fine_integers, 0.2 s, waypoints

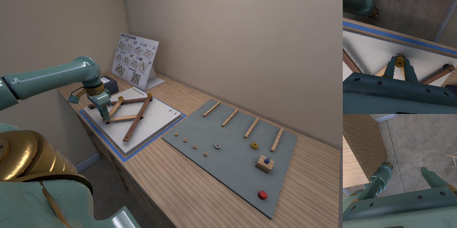R 381 -469 1098, 0 0 -100, 0 -100 0, 110. L 304 595 911, 0 0 -100, -2 100 0, 24. Base. Camera 159 59 1309, 56 53 -63, 69 -73 0
38064,-46885,109801,31416,1,8,11000,30387,59499,91146,262,-31387,-18,2352,0,0,0

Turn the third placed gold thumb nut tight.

38091,-46904,109785,31417,3,13,11000,30427,59502,91107,-4109,-31116,-22,1932,2,-1,-2
